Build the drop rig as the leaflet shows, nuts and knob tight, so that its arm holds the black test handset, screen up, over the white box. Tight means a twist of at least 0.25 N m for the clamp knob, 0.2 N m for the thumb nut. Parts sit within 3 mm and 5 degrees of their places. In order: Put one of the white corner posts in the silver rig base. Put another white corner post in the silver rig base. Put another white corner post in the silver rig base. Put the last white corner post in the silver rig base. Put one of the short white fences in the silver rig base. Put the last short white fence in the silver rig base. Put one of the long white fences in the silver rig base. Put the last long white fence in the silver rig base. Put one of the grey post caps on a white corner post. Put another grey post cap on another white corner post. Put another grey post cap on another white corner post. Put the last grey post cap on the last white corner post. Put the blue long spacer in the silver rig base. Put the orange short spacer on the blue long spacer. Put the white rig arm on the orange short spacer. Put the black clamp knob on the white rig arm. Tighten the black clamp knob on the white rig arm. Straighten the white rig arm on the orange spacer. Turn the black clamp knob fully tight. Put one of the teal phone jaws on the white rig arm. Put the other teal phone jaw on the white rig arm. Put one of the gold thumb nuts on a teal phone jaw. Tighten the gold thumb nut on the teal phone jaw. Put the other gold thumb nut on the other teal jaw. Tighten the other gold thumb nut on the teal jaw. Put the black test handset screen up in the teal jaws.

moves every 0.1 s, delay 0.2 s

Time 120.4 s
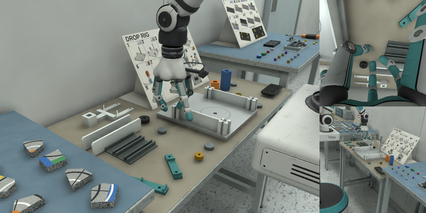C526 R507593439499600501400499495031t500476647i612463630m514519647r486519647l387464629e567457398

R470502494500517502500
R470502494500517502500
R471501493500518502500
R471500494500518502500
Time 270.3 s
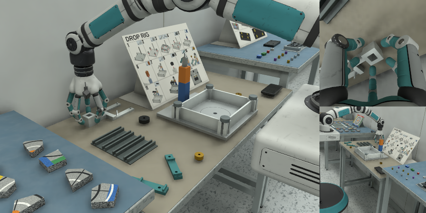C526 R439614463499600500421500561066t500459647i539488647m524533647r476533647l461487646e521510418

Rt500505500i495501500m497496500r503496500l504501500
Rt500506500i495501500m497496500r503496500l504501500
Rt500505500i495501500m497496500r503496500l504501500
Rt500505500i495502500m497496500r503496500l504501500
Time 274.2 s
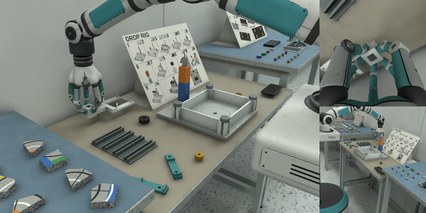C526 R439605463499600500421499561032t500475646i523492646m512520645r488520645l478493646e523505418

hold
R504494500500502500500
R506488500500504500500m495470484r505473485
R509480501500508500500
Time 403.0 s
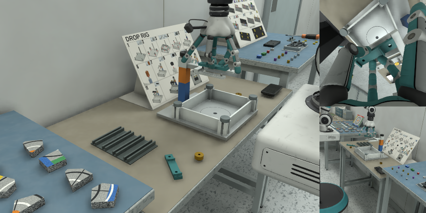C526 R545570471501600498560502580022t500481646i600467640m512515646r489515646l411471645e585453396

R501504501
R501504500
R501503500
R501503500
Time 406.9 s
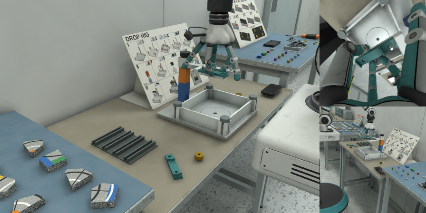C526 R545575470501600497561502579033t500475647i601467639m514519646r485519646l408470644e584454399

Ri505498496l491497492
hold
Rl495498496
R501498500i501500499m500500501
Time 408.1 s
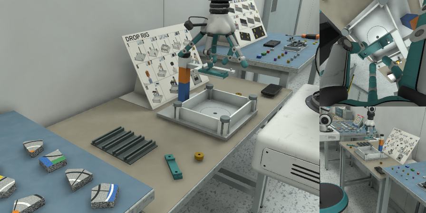C526 R545567470501600498561502579046t500469647i613463629m518525647r482525646l387463629e586452394

Ri502499498
hold
hold
R499499497500497500500i501500499
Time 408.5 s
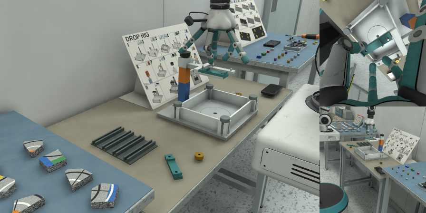C526 R545565470501600497561502579046t500469647i612463630m518525647r482525646l387463629e586452393

R497499492500494500500
R493499484500489500500
R490499478500485501500
R488499473501483501500
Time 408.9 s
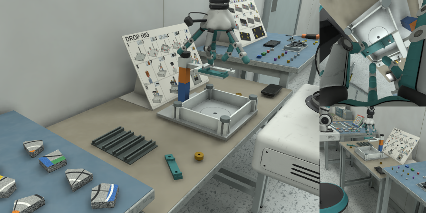C526 R544565468501600497556502583046t500469647i612464630m518525647r482525646l387463629e587452392

R487498472501482501500i502499498
R488498472500481501500
R488499472500481500500
R488498473501481500500i501500499
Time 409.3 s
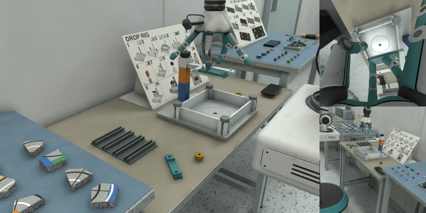C526 R538564455501600499528501596046t500469647i612463630m518525647r482525646l387463629e590451384

R489498473500481501500
R490501474500481501500
R489505476500481501500
R489509478500482501500
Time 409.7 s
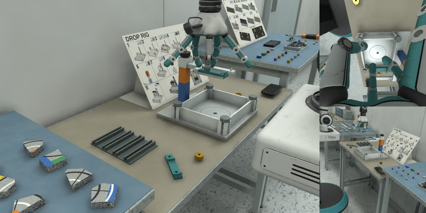C526 R533564444500600500503500600046t500469647i612464630m518525647r482525646l387463629e593451380

R489510480499482500500i502499498
R490512480499481500500
R491513479500481500500
R491514479500481500500
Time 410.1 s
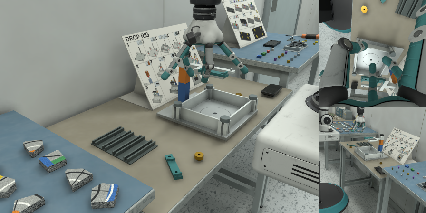C526 R528568435500600500475500597046t500469647i612464630m518525647r482525646l387463629e593451379

R491513479499481501500
R490513480499481501500
R490512480500482500500
R490512480500482500500
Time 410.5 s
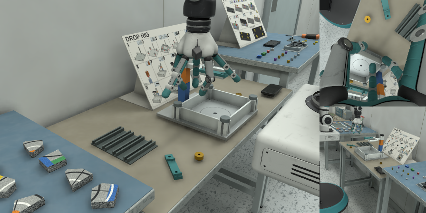C526 R523574425500600500449500586046t500469647i613463629m518525647r482525646l387463629e592451380

R490512480499481500500
R491512481499481501500
R493512482500481501500
R495512484500481500500
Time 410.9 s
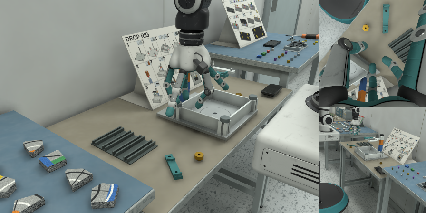C526 R519580416501600500426500568046t500469647i613463629m518525647r482525646l387463629e588451381

R495513487499482500500
R495515491499482501500
R495516493500481501500
R495516493500481500500
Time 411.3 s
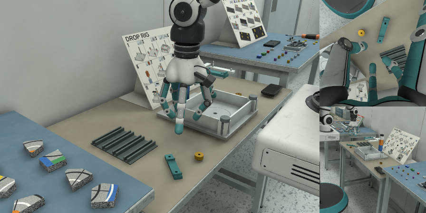C526 R515587409500600500409500541046t500469647i613463629m518525647r482525646l387463629e582452383

R494517492500481500500
R494517493500482500500
R495517493500482500500
R495516493500481501500
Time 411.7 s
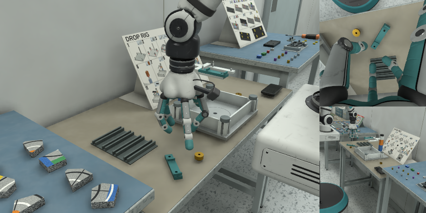C526 R513593406500600501401500517046t500469647i613463629m518525647r482525646l387463629e576453384

R496516493499481501500
R497515494499483500500
R496515495500486500500
R498515496500490501500
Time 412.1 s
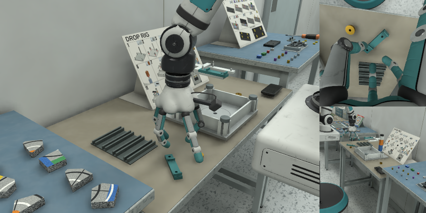C526 R511601403500600500401500489046t500469647i613463629m518525647r482525646l387463629e568455386

R500515498500495501500
R501515500500498500500
R502514500
R502510500
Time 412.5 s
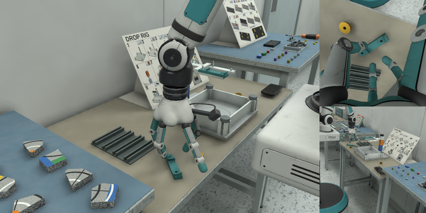C526 R509608402500600500403500476046t500469647i613463629m518525647r482525646l387463629e561458387

R501505500
R501501500
hold
R501499500
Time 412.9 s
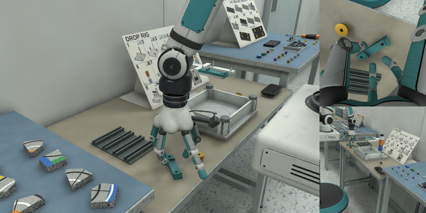C526 R510612402500600500403500476046t500469647i613463629m518525647r482525646l387463629e557460389

hold
R501500500
R501502500
R501504500
R501508500
R501510500
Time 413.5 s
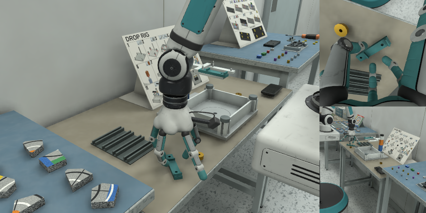C526 R509613402500600500403500476046t500469647i613463629m518525647r482525646l387463629e556460389

R500510500
R500509499
R500506500
R501504500
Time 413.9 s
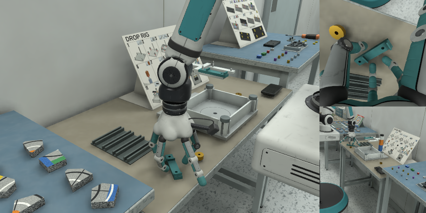C526 R509617402500600500403500476046t500469647i613463629m518525647r482525646l387463629e552462390

hold
R501500500
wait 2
Rt500504500m498497500r502498500
Rt500505500m497496500r503496500
